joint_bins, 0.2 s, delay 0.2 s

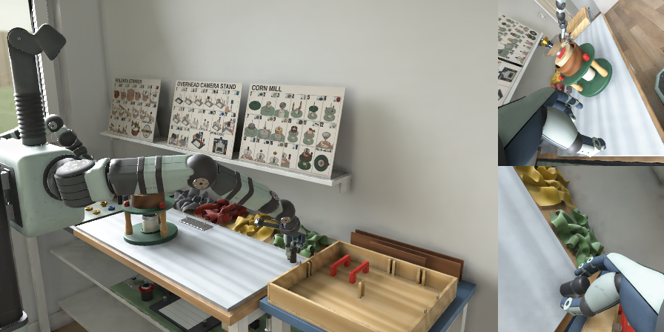R joints 101 43 21 52 -2 -25 -56, 628 -454 44, 0 0 -100, 98 22 0, 40, tips 13 13 105, 20 65 106, 5 66 105, -8 34 56. L joints 149 94 51 123 74 -24 -112, 360 323 183, 0 1 -100, -50 87 1, 40, tips 13 -3 104, 13 -75 106, 5 -36 62, -8 -34 55. Torso joints 785. Base. Camera -375 -1211 657, 70 66 -25, 68 -73 -1

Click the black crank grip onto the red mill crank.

128 128 128 128 128 128 128 93 128 129 128 128 126 128 128 126 128 128 128 128 128 128 128 128 128 128 128 126 128 128 128 128 128 128 128 128 128 128 128 128 128 128 128 128
